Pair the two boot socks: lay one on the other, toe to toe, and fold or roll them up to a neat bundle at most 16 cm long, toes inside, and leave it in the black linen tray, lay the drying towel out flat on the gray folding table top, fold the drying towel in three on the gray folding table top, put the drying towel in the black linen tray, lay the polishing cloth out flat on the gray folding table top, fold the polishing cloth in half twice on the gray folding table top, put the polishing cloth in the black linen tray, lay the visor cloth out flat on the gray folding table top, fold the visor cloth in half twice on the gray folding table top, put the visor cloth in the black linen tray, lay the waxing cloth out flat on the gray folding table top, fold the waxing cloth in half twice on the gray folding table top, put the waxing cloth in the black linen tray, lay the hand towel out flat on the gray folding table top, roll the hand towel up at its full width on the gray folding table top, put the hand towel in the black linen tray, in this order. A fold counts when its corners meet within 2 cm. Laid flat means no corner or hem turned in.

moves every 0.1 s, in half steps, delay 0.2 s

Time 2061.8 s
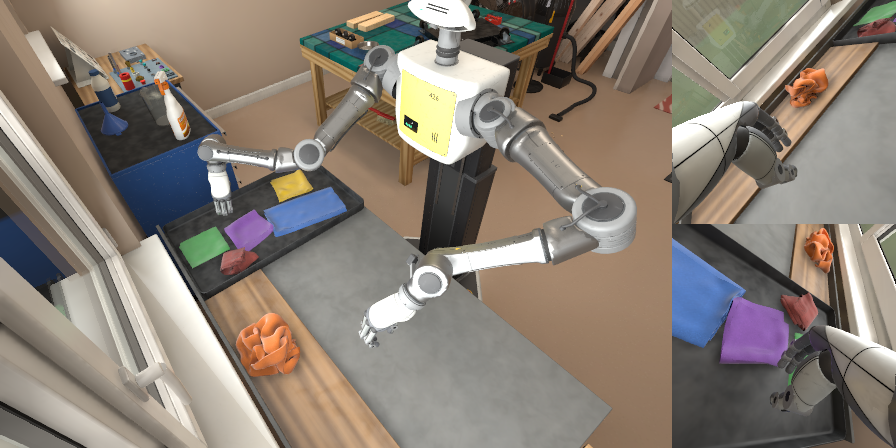C547 R380746518478595523517527405039t514523634i525578635m506579635r489579632e465695517 L511724368499600499596502529030t515472635i524426636m506426635r489426632e620645380

R521484505500528493500
R523484506499528494500
R523484506497530493500e513512495
R523484506499530492500e512520504
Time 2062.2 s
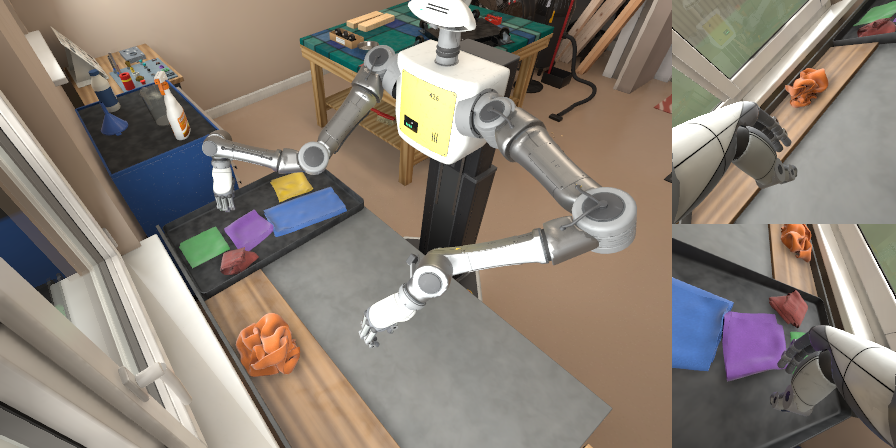C547 R385743519488596525497525403039t514523634i525578635m506579635r489579632e468696513 L512724368499600499596502529030t515472635i524426636m506426635r489426632e620645380

R520486507499530492500e510520507
R517486507497528493500e511518505
R517486507497528493500e510518507
R515490506499524494500
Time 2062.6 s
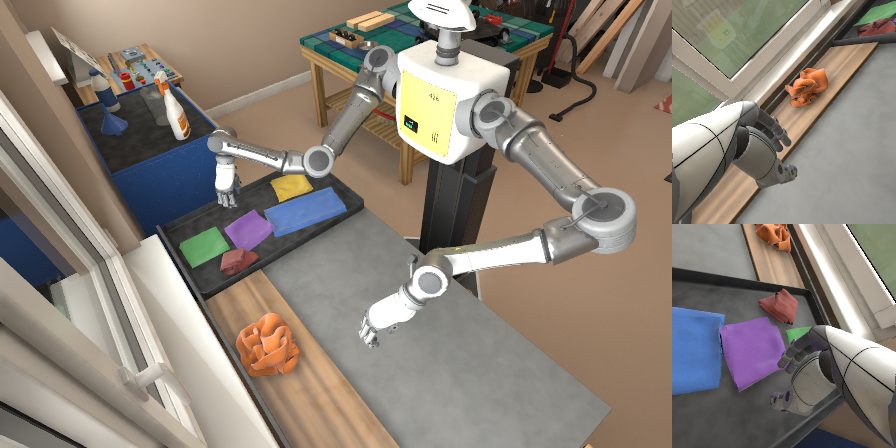C547 R390740519498597526477525406039t514523634i525578635m506579635r489579632e472699512 L512723369499600499596502529030t515472635i524426636m506426635r489426632e620645380

R509492504498516496500e504508505
R505496503500508497500
hold
hold
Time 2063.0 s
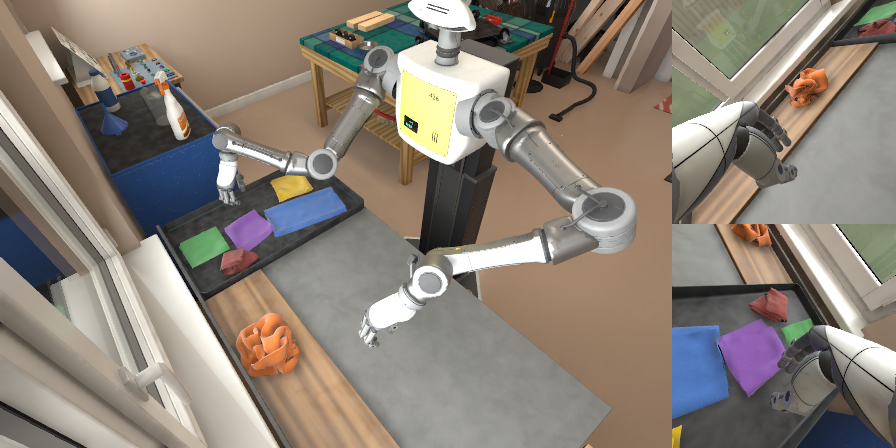C547 R394738520506597524463525410039t514523634i525578635m506579635r489579632e474702513 L512723369499600499596502529030t515472635i524426636m506426635r489426632e620645380

hold
Re497512515
Re498532538
R501500506e497546557
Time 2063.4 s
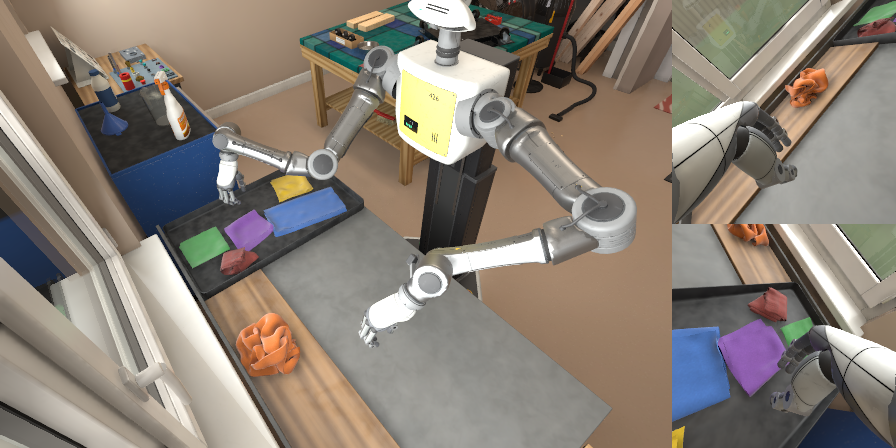C547 R394738520507597524462525411039t514523634i525578635m506579635r489579632e474702513 L511724368499600499596502529030t515472635i524426636m506426635r489426632e620645380

Re494548564
Re492544570
Re489538575
Re488534580
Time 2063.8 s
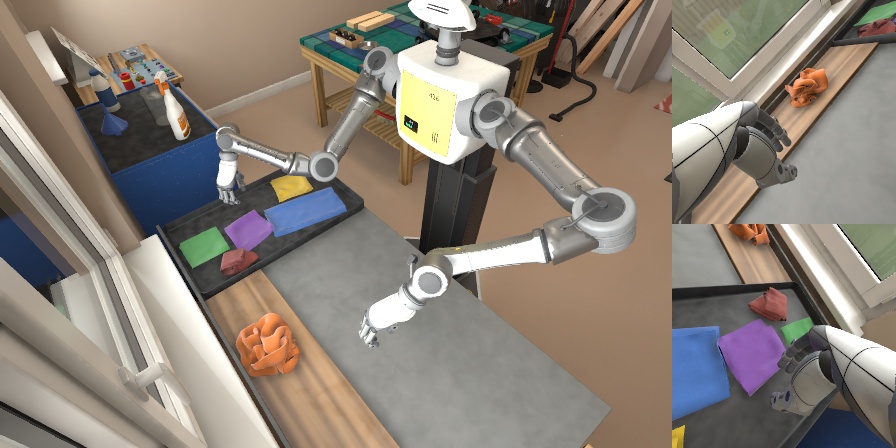C547 R394737520507597525462526411039t514523634i525578635m506579635r489579632e474711523 L511724369499600499596502529030t515472635i524426636m506426635r489426632e620645380

Re487528578
Re489516554
hold
hold
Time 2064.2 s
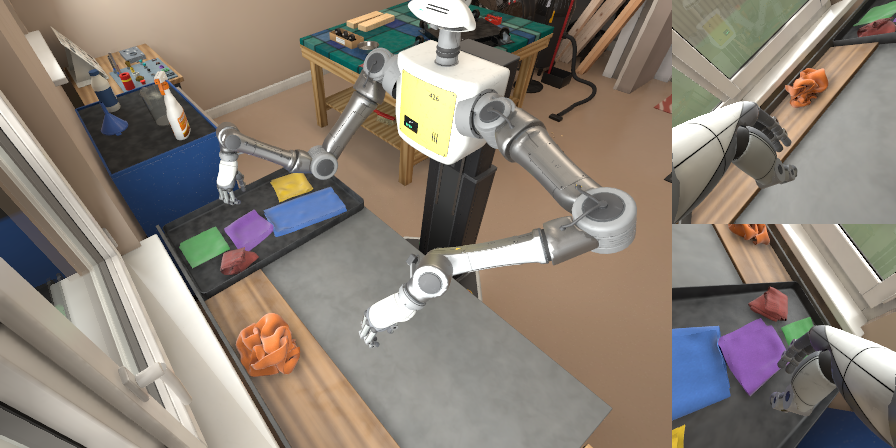C547 R394737520507596525462526411039t514523634i525578635m506579635r489579632e471718539 L512724369499600499596502529030t515472635i524426636m506426635r489426632e620645380

R503502495497502500500t500501500m500499500r500499500
R505504489494502501500t501504500i500497500m500496500r500495500e504506508
R508508481493502503500i500496500m500495500e507512517
R510512478493504503500i500496500e510516521
